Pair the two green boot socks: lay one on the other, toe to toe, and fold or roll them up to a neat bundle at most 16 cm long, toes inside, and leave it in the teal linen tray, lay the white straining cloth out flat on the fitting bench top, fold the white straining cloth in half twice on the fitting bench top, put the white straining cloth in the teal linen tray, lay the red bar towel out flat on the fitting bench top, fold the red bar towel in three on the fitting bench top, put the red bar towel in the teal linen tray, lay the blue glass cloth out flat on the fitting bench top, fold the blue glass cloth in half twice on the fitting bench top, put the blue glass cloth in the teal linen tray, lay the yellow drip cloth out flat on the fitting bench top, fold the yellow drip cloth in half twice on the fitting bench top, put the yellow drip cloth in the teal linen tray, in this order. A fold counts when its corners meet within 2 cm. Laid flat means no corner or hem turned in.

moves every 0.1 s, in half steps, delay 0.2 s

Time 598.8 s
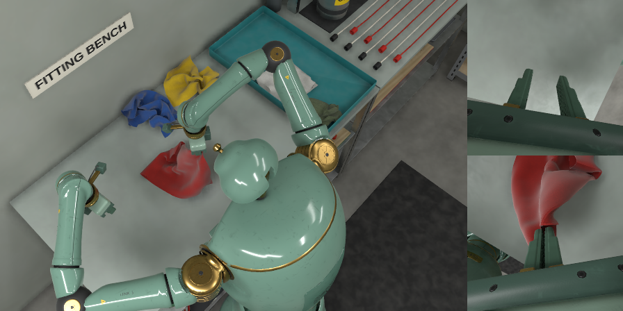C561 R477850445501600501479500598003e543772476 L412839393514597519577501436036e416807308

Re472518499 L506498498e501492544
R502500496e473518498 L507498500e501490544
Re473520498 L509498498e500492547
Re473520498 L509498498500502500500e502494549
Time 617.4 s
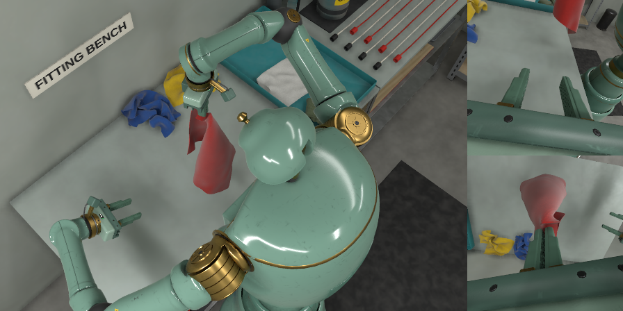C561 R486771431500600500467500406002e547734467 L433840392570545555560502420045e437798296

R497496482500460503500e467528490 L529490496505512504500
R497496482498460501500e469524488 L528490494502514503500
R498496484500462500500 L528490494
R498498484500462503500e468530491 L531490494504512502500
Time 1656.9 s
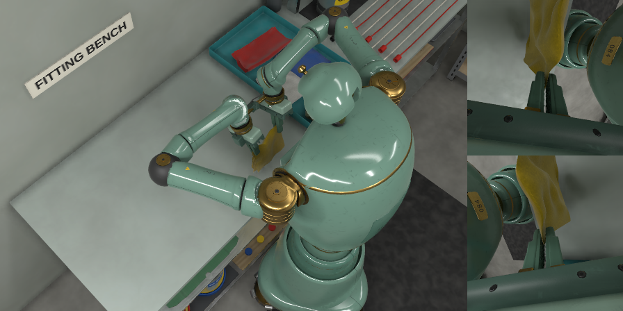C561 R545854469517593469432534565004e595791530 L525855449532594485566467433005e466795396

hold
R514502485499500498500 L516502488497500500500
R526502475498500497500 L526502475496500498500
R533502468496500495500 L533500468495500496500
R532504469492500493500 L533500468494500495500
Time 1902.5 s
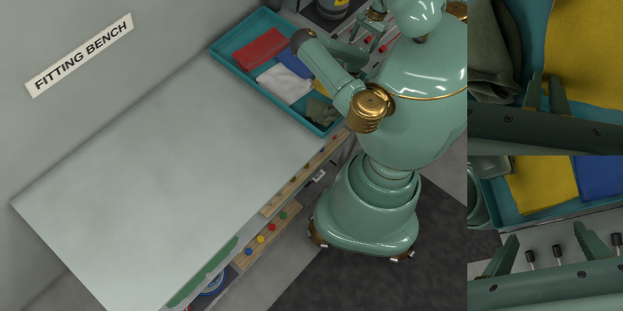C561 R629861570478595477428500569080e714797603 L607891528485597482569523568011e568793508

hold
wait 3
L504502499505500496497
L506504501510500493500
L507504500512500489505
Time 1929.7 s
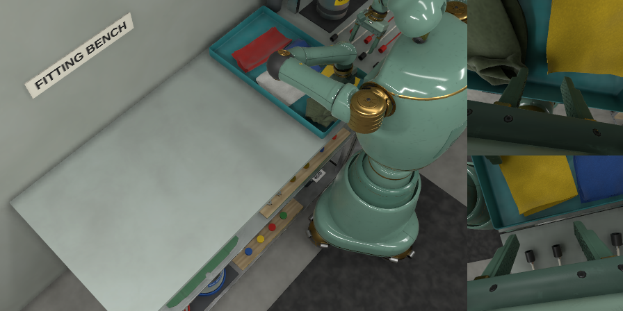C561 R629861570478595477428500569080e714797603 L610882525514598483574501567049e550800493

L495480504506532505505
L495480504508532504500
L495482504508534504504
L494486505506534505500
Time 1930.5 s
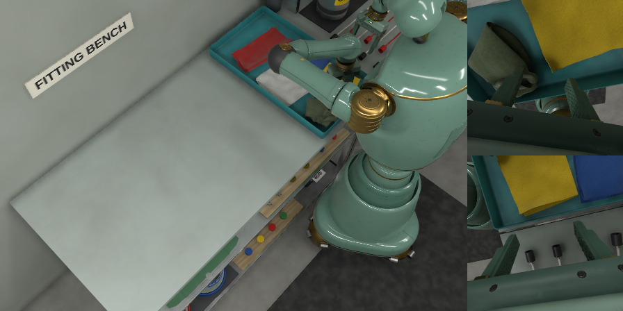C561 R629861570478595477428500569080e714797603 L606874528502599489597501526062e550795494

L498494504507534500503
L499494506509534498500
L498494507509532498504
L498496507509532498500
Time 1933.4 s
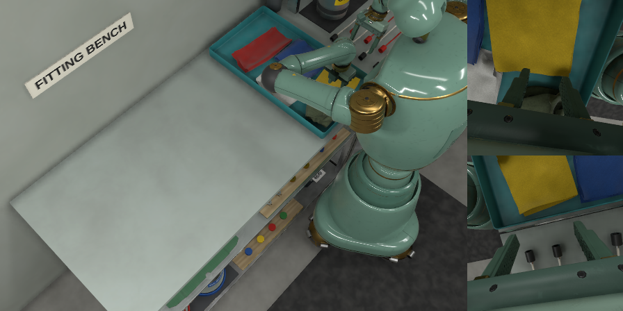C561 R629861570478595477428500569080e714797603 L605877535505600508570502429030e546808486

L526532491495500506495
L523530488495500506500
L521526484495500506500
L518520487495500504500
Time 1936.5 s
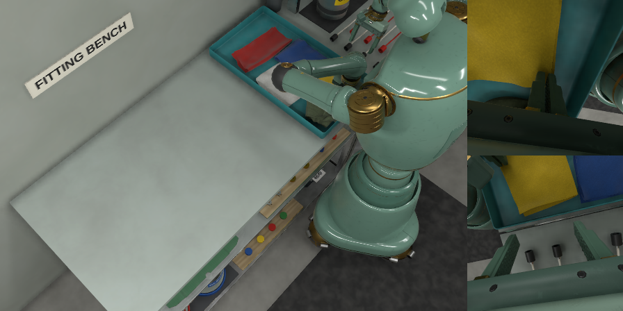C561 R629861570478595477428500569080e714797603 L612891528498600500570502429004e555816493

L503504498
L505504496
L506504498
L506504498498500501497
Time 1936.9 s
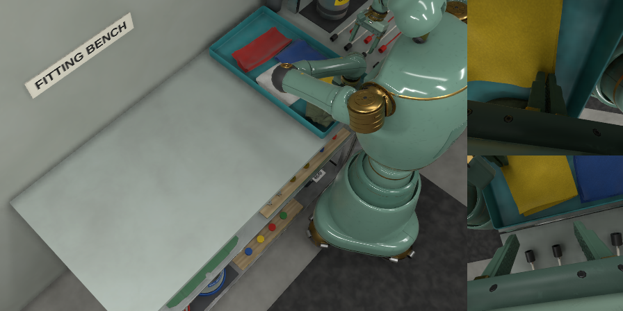C561 R629861570478595477428500569080e714797603 L612892528498600500570502429004e555816493

L505504496
L503504498500500500506
hold
hold
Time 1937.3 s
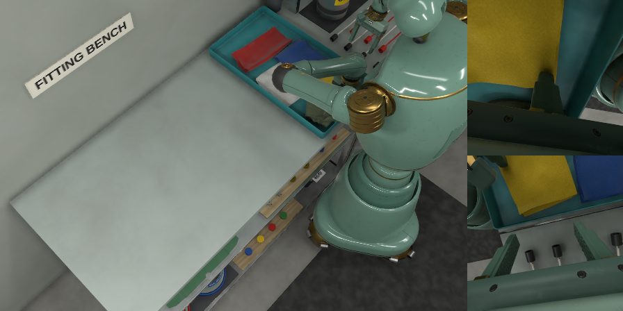C561 R629861570478595477428500569080e714797603 L612892528498600499570501429000e555817493

hold
L505504496
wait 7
L503502498
hold
L503504498
hold
hold
hold
hold
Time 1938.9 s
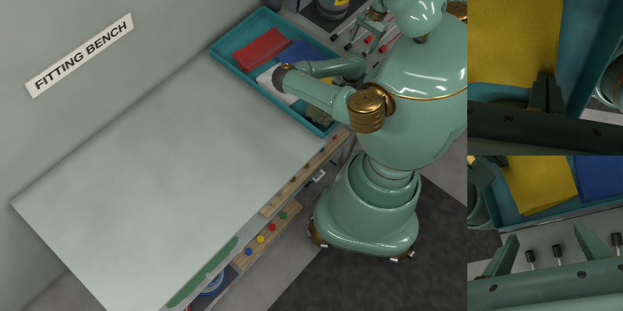C561 R629861570478595477428500569080e714797603 L612892528498600500570501429002e555817492

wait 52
L505498496
L503492498500500503505
L503484498
L503478498500500500521
L503474498502500499500
L502472499503500498520
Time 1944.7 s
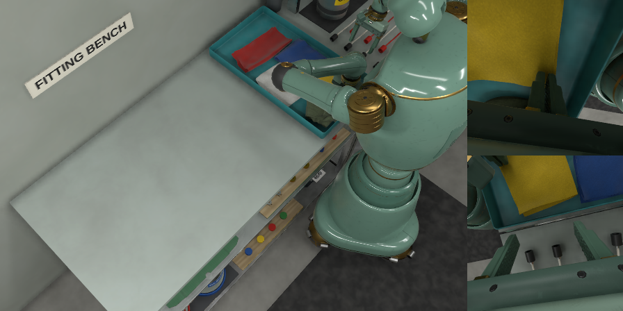C561 R629861570478595477428500569080e714797603 L612890528497600500570502429004e555815493

L500472503503500498500
L498472504505500496516
L497474502505500496500
L494474502505500496513
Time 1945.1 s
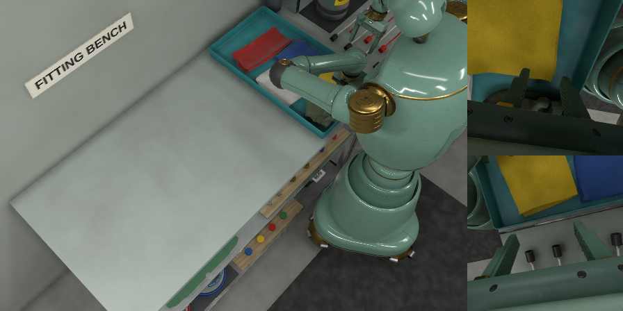C561 R629861570478595477428500569080e714797603 L611884528499600502570502429045e552811492

L493476500505500496500
L494480499505500496506
L496484501503502498500
L498488501
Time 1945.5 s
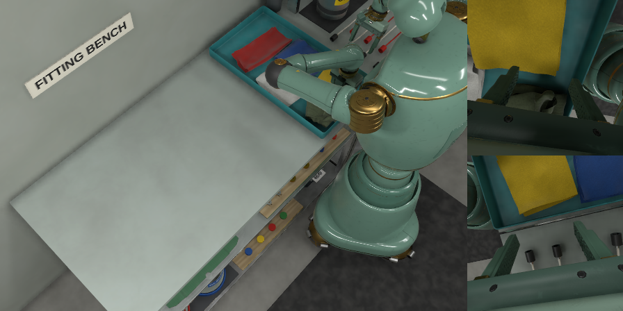C561 R629861570478595477428500569080e714797603 L609878529503600506570502429074e549808489

L502494499500500500500
hold
hold
L506502498500500500500
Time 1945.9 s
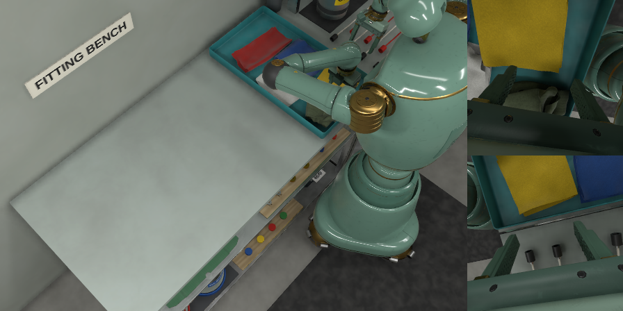C561 R629861570478595477428500569080e714797603 L607875530504600507570502429080e547806487

hold
hold
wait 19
R506504491502500499504
R510504483502500499505
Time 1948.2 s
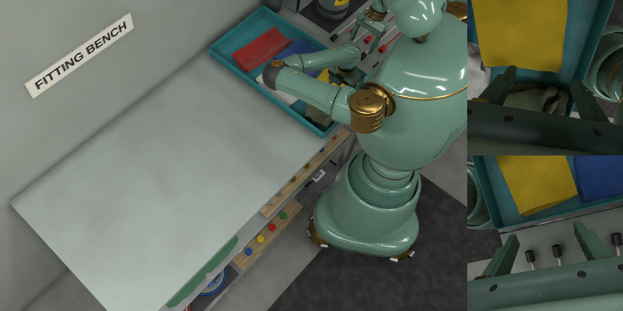C561 R629861570478595477428500569080e714797603 L607876530505600507570502429080e547806487

R514506475503500498500
R516506471505500496503
R516506468504500495500
R516506468
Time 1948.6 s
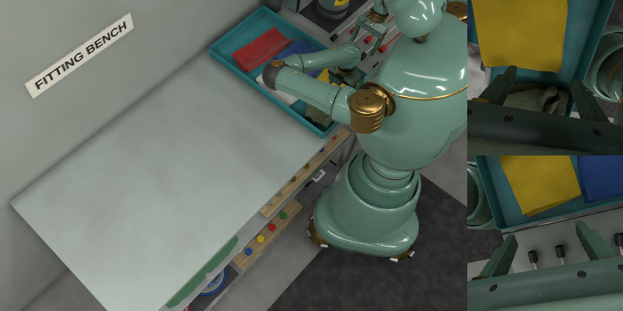C561 R630862567478595478428499569085e714797603 L607876530505600507570502429080e547806487

R514506475502498496500
R512506483502498496500
hold
R507502490500498500505
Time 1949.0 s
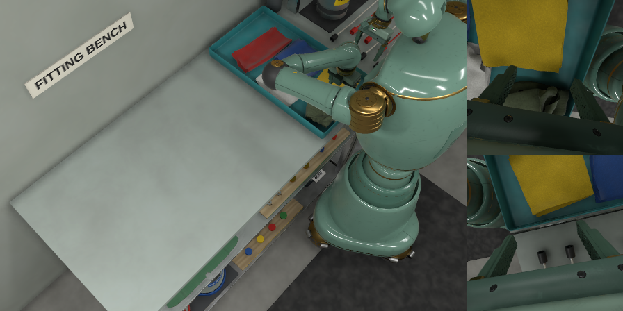C561 R633863562481596480428500569088e711798604 L607876530505600507570502429080e547806487

R507500490500498500500
hold
R506500488500498500497
hold
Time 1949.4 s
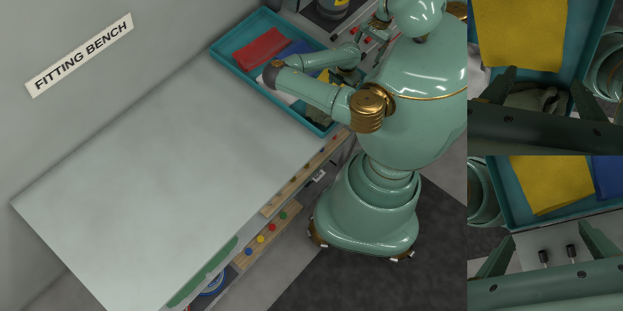C561 R633863562482596481428500570093e711798604 L607876530505600507570502429080e547806487

hold
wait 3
R508500484499496498500
R511500482
R511500482
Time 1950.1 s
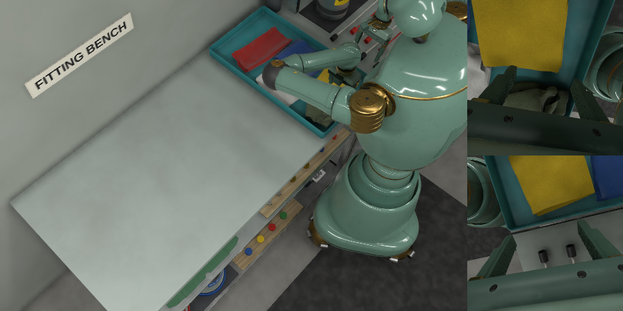C561 R633863562482596481429500570090e711798604 L607876530505600507570502429080e547806487

hold
hold
L506506495498500504488
L508510491495500506463
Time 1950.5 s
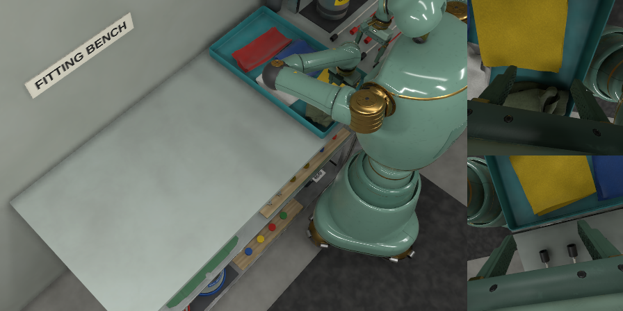C561 R633863561482596480429501570090e711798604 L607876530505600507570502429080e547806487

L513516488492500509500
L516524485488500511475
L518530481485500514500
L516530481485500514491
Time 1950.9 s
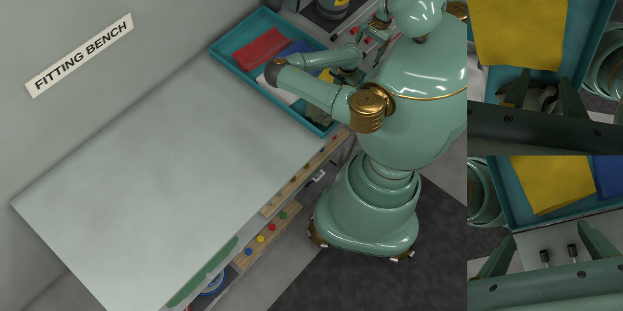C561 R633863561482596481429501570090e711798604 L608877528501600504570502429043e549806490

L515528484488500511500
L514526485490500510500
L512520486493500508500
L510514490495500506500
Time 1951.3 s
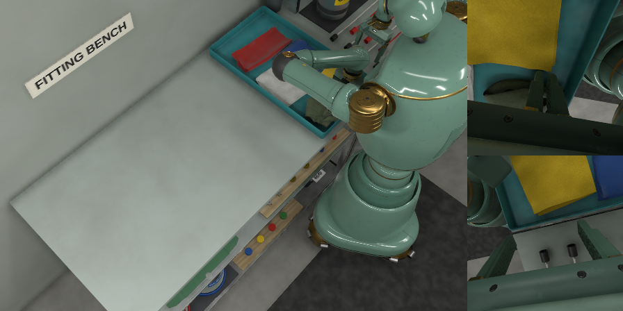C561 R633863561482596481429501570090e711798604 L611884525492600494570501428007e555807497

L508508494
L506502498498500501503
L506500498500500500503
L506500498500500500497
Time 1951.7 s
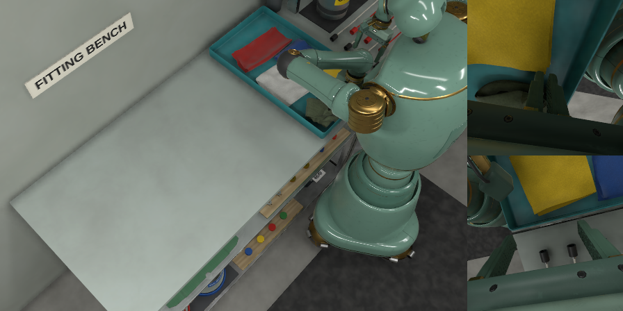C561 R633863561482596481429501570090e711798604 L612887523488599490570501428007e559808500

hold
hold
hold
L503504498
L502508496
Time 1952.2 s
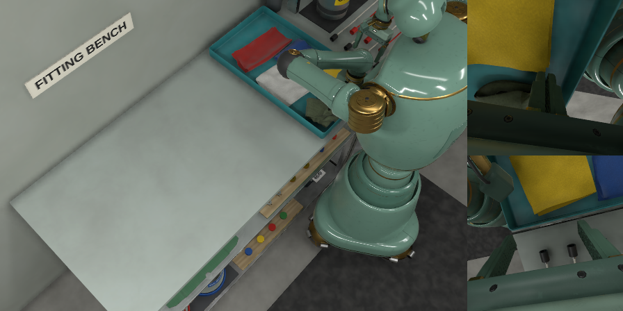C561 R633863561482596480429501570090e711798604 L612887523488599489570501428003e559808500

L502510493503500500500
L504510492
L505512494
L505512494
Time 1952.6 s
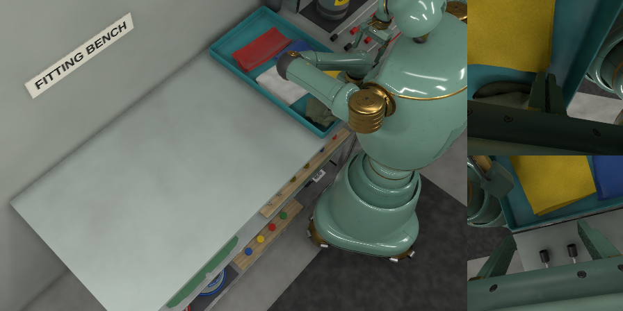C561 R633863561482596480429501570090e711798604 L611888523488599491570502428003e559809499

L504508495
L505506496
L505504496e484522479
Re466498508 L505504496
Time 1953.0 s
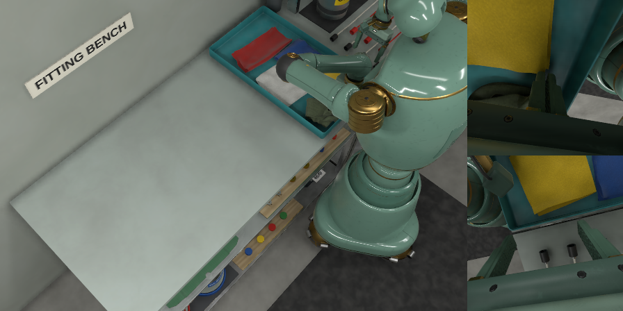C561 R633863561482596480429501570090e711798604 L611890522488599491570502428003e558810498

L504504495
L504504495
hold
hold
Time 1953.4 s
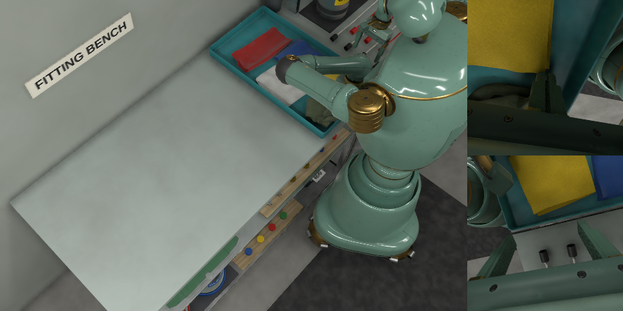C561 R633863561482596481429501570090e710797605 L611891522488599491570502428003e558812498

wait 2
L505502496
hold
L505504496
L504504499
L504504499
hold
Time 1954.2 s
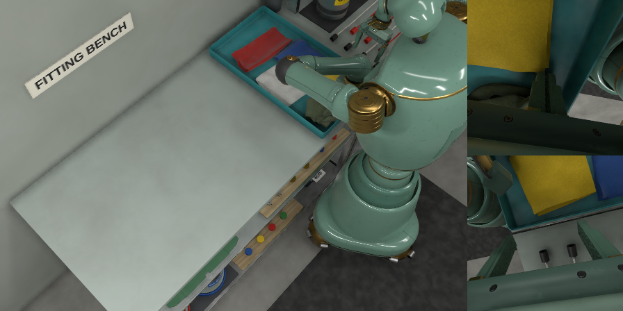C561 R633863561482596481429501570090e710797605 L611892521488599491570502428003e558813497

L505502496
hold
L505504496
hold
L504504499
hold
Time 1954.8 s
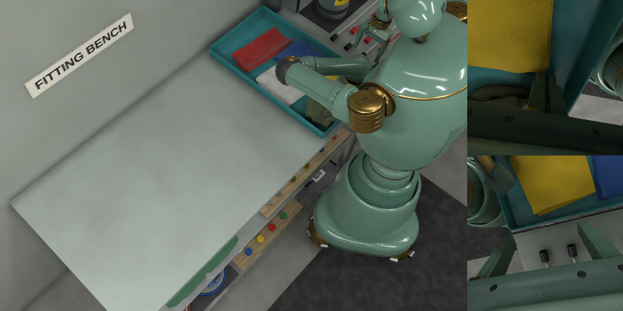C561 R633863561482596481429501570090e710797605 L611892521488599491570502428003e558813497

hold
L505502496
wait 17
L506496498
L506490498
L504482499498500501500
L504476499497500500519
L504472505502500496500
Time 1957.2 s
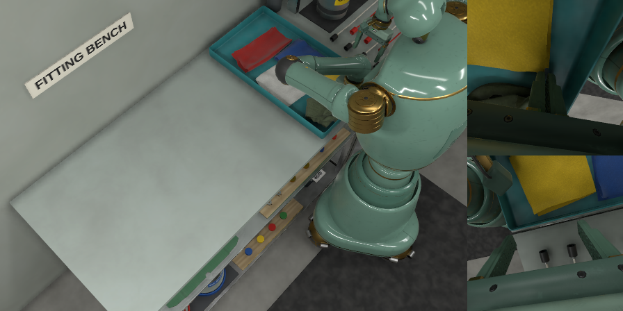C561 R633863561482596481429501570090e710797605 L611891521488599491570502428003e558812497

L504470509507500492519
L504470515511500492500
L503470518513500490518
L500472517510500490500
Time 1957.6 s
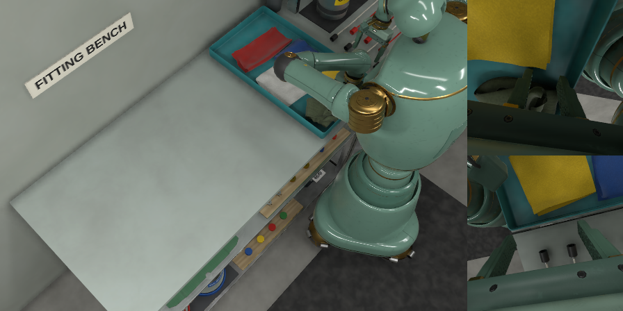C561 R633863561482596481429501570090e710797605 L611885522491599492570501428041e556808497

L499474518510500490514
L496478518510500490500
L492482516510498490507
L494486512510500493500
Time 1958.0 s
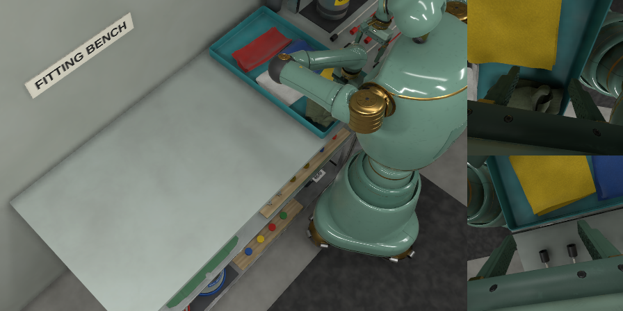C561 R633863561482596481429501570090e710797605 L610879527499600501570501429073e551806493

L498490507506500495500
hold
L506500501
hold
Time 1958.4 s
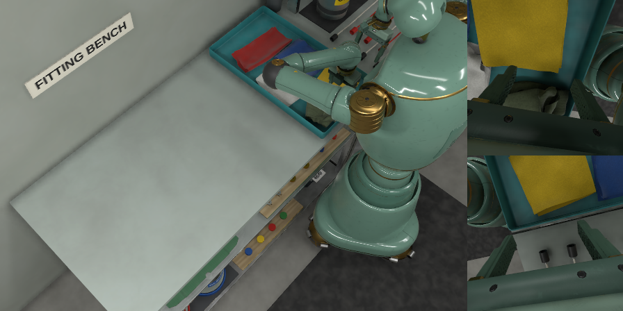C561 R633863561482596481429501570090e710797605 L607875530505600507570502429080e547806488

hold
hold
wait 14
R505490484500494500505 L499490498500500500503
R500482483502494499506 L492478499500500500509
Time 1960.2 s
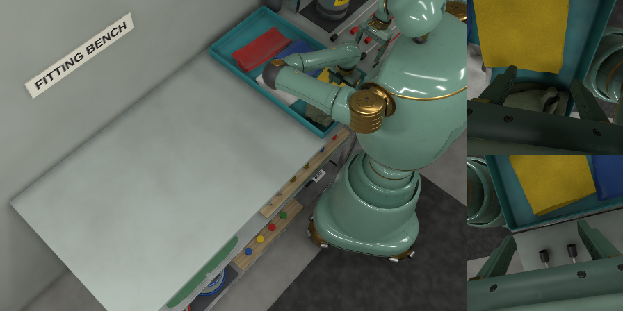C561 R633863561482596481429501570090e710797605 L607875530505600507571501429080e547806488

R492474486 L483464500
R484468489504496499505 L475454504500502503508
R478462494506498501500 L469448506
R472460499504498499505 L466444508500500500508e476482465
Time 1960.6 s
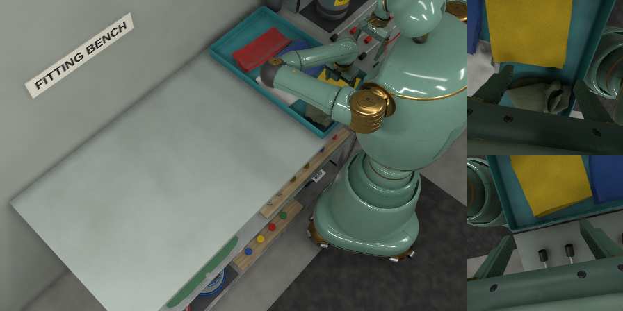C561 R631858561483597481428501569101e708795605 L604869531505600507571501429097e545802486

R466462505505498496500 L462444509
R462464509505500496504 L458446511501500502505
R460464510505500496500 L457448512500500503500
R457464510506500498500 L456450511
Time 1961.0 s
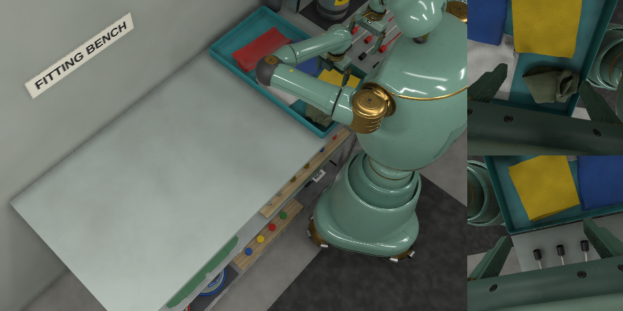C561 R624850562484598485427499568110e700790607 L595857533505600507570501429110e540793480

R454468509506500495500 L453452508497500502500
R453470508508500494500 L451454505496500505500
R453470508508500494500 L448458507496500505500
R456470508508500494500 L445460507496500505500
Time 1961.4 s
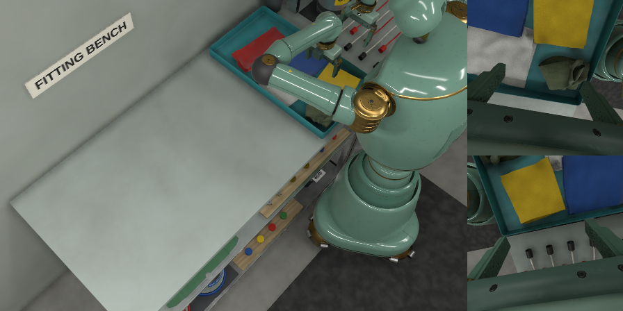C561 R614843565488599489426499568110e689783607 L584847535504600506570501429110e537785474

R453470508508500494500 L443460508495500506500
R449470506508500494500 L443460511495500506500
R452472506506500495500 L447464510496500505500
R456474508506500495500 L452470506498500504500
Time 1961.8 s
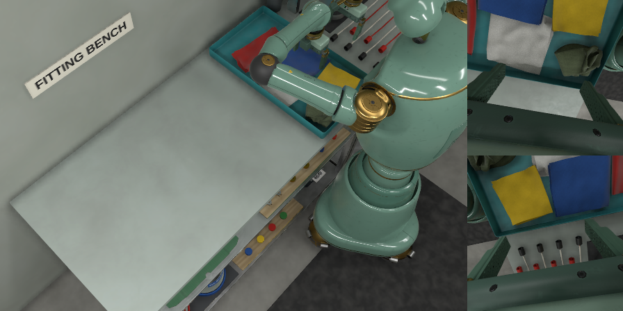C561 R604836567493600494426498568110e677776605 L571838537500600502570502428110e536778469

R465480506505500496500 L462478506497500502500
R474486502503500498500 L473484508
R487492500 L489492506500500503500
hold
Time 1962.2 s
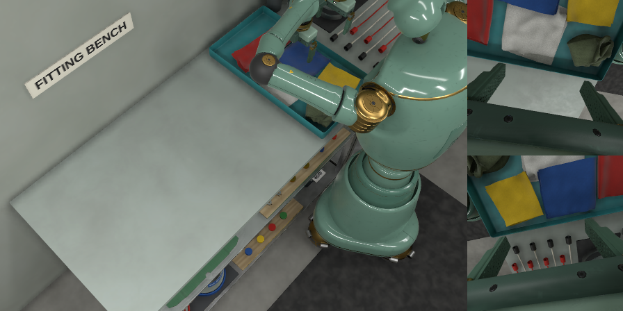C561 R595831570497600498426499567110e667771601 L560832538498600500570501428110e536775467

hold
hold
R500500497
hold
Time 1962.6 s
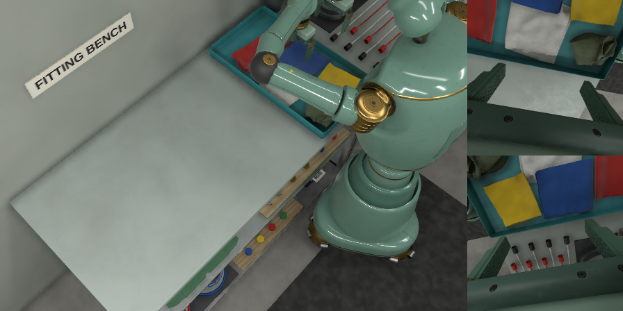C561 R594831570497600499426499567110e666770601 L559832539497600499570502428110e536774467

L506498501
hold
hold
hold
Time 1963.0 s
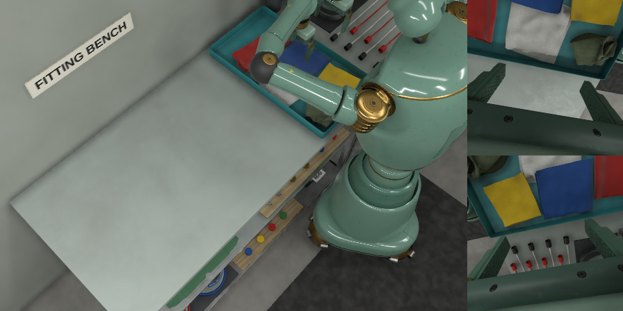C561 R594831570497600499426499567110e666771601 L559831539497600500570502428110e536774467

R506504498 L511510502502500499496
R510508503498500501497 L517522502502500499487
R516514508495502504500 L522536503502500499500
R521520512494502505497 L525546506502500499488
R525530514495502506500 L528554507503500498500
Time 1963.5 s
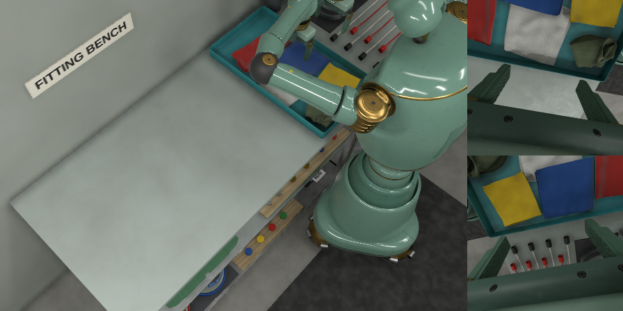C561 R595832571497600498426499567108e667771601 L560834540498600500570501429097e536776468

R525536514495502506497 L529558508503500498489
R526538511494500505500 L530560510503500498500e509576536
R527538510494500505500 L530562513503500498489
R527540510494502505500 L530562513503500498500
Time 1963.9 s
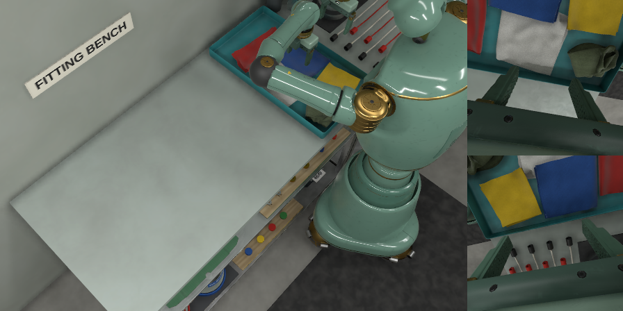C561 R599838574493600494427499569102e675778605 L565845541499600501570501429074e536783471

R526540508494502505497 L531562512504500499493
R524544505494502505500 L530560507
R521550502495500506497 L531558504502500499495
R518554501493500508500 L531558504
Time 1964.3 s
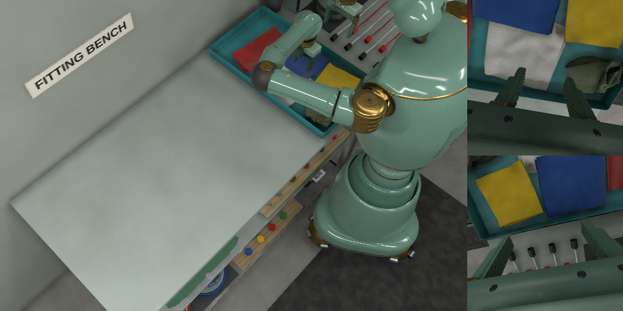C561 R605847577489599489428500569099e684786607 L570859544501600503570501429056e537794475

R520554503493500508497 L532558506500500500496
R518552501493500508500 L530556507
R516550501495500506496 L528552504
R511542502495500504500 L521540502
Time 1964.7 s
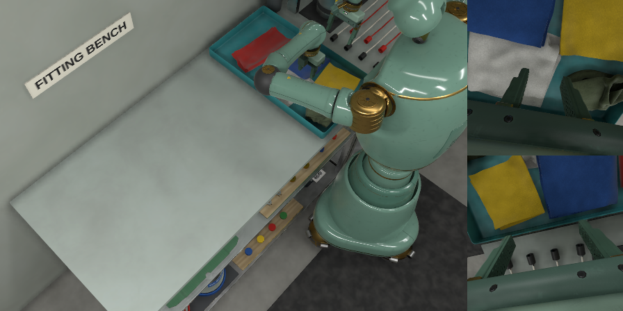C561 R608858578484597484428500569093e691795607 L576872546502600503570501429047e540803479

R508532501497500502500 L517526500
R507518500 L509514498
L506504498501500502503
L503500498
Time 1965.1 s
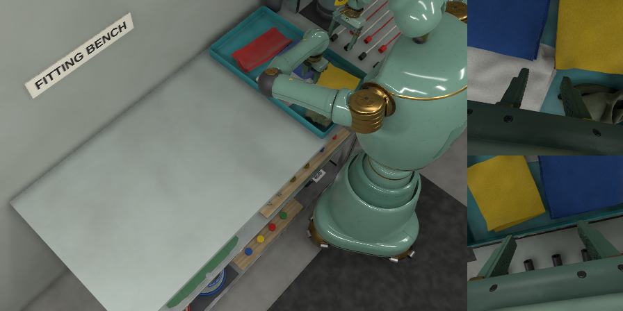C561 R610866579481596480428500569089e696800607 L580881547502600503570501429047e543809481

L503500498500500500497
hold
hold
hold
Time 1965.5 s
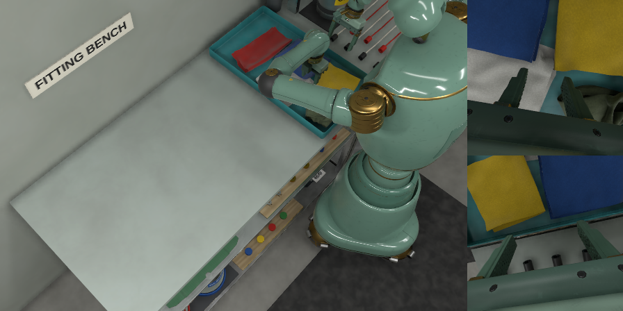C561 R611867579480596480428500569089e696801607 L581881547502600503570501429048e543810481

hold
R503502498
R501502502
R500504503
R498504504
R500502503
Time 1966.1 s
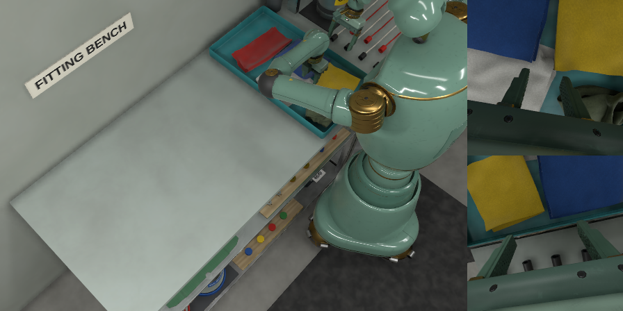C561 R610867579480596480428500569089e696801607 L581881547502600503570501429045e543810481

hold
hold
L503502498500500503493
L503506498500500503479
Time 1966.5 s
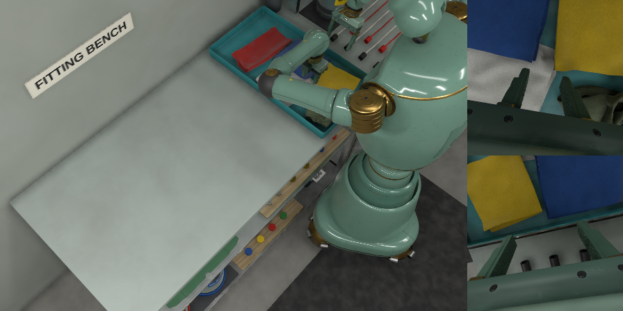C561 R610867580480596480428500569089e696801607 L581881547502600503570501429045e543810481

L502508496498500504500
L502510493498500504486
L504510495498500504500
L502510496496500505496
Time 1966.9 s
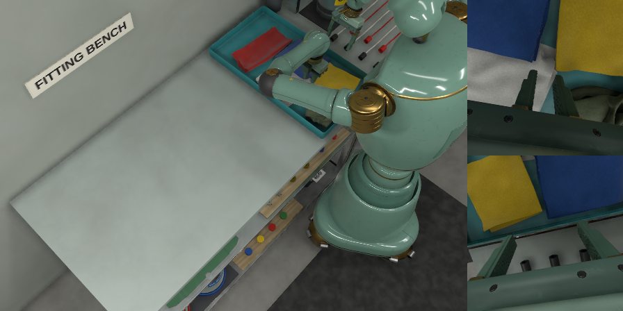C561 R610867580480596480428500569089e696801607 L580882547500600502570502429011e544810482

L502510496
L503508498497500502500
hold
hold
